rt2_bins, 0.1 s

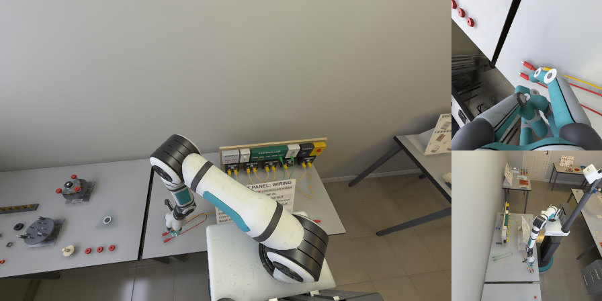R 282 434 883, -14 50 -85, -39 -82 -42, 28, tips 0 33 86, 20 -7 147, -6 -11 125, -12 17 147, 18 6 101. Base. Camera 14 180 1874, 59 -9 -80, -14 -99 0

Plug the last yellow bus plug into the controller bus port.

0 128 128 126 128 128 126 202 128 128 128 128 128 128 128 128 128 128 128 128 128 128 128 128 128 128
